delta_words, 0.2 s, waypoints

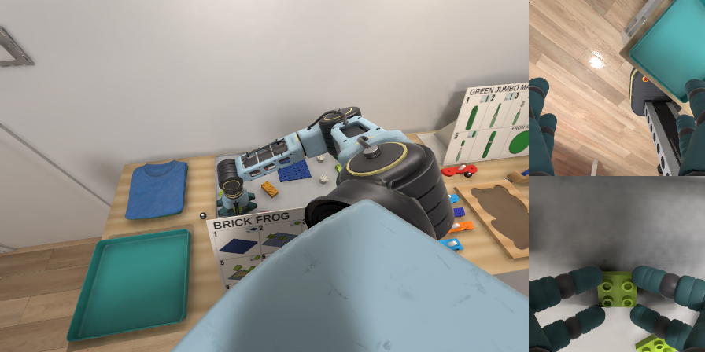R -92 673 319, 0 100 0, -97 0 -23, 20, tips 19 -18 109, 19 18 109, -19 18 109, -19 -17 109. L -527 306 -56, 0 100 0, 67 0 74, 112, tips 19 66 131, 19 -66 131, -19 -66 131, -19 66 131. Base. Head -48 55. Camera 676, 0 82 57, 100 0 0

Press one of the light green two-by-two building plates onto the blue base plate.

R right 4 up 21 away 4 close 15t500509494i500488492m500488492r500513491 L right 0 tipaway 0 B500500500
